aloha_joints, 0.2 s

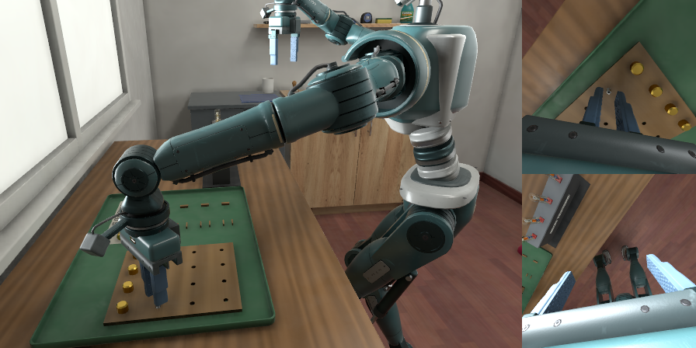R joints 103 10 -68 85 -78 115 -100, 417 -3 331, 0 0 -100, 0 -100 0, 110. L joints 77 101 -99 64 -78 72 -144, 223 732 40, 0 0 -100, 97 -26 0, 20. Torso joints 377. Base. Camera -187 1048 442, 51 -77 -38, -84 -55 0
[1.352, 1.758, -1.730, 1.119, -1.363, 1.255, -2.507, 0.18, 1.801, 0.177, -1.189, 1.477, -1.364, 2.003, -1.752, 1.00, 0.377, 0.000, 0.000, 0.000]

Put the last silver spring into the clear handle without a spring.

[1.339, 1.746, -1.758, 1.110, -1.340, 1.221, -2.512, 0.18, 1.801, 0.177, -1.189, 1.477, -1.364, 2.003, -1.752, 1.00, 0.377, 0.000, 0.000, 0.000]
